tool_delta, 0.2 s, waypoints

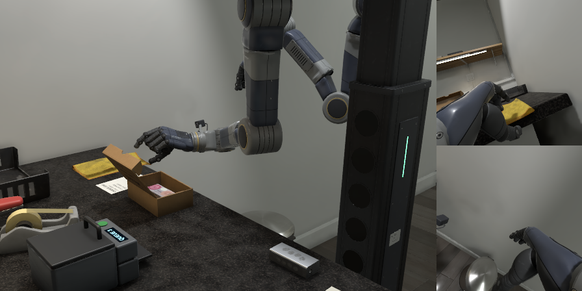R 106 327 1581, 0 100 0, -64 0 77, 96, tips 15 -12 123, 21 106 124, 4 106 125, -13 107 122, -28 104 102. L -213 464 1345, -83 56 -9, 48 78 39, 38, tips 15 -9 125, 15 -81 125, 6 -44 74, -10 -40 66, -21 -39 60. Camera 485, 0 31 95, 100 0 0

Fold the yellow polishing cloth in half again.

R500500500 L494508510506504502491t500494500i500505500m500500500r500500500l500500500
